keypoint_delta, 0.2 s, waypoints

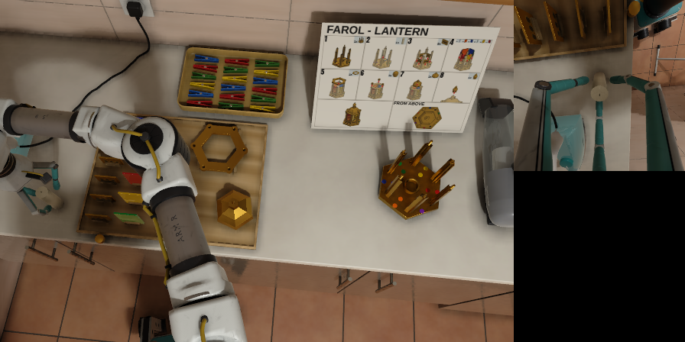R -528 1069 349, 0 100 0, -67 0 -74, 48, tips 0 -30 199, 27 15 199, -27 15 199. Base. Camera 2041, 0 93 36, 100 0 0

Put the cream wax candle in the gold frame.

R501498500486500484516500517t500507498i492495498m508495498 B500500500
